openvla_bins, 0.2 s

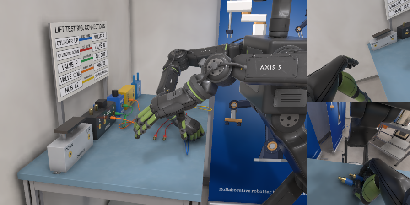R 169 151 1212, 20 76 62, 88 14 -45, 2, tips 19 34 104, 19 60 105, 7 44 68, -10 40 61, -21 39 55. L 20 77 728, -13 87 48, 99 13 3, 96, tips 15 12 123, 21 -106 124, 4 -106 125, -13 -107 122, -28 -104 102. Base. Camera 487, 0 -96 -29

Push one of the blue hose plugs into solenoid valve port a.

128 128 128 128 128 128 1 128 128 128 128 128 128 128 128 126 128 128 127 129 129 127 128 128 128 128 128 128 255 128 128 128 128 128 128 128 128 128 128 128 128 128 128 128 128 128 128
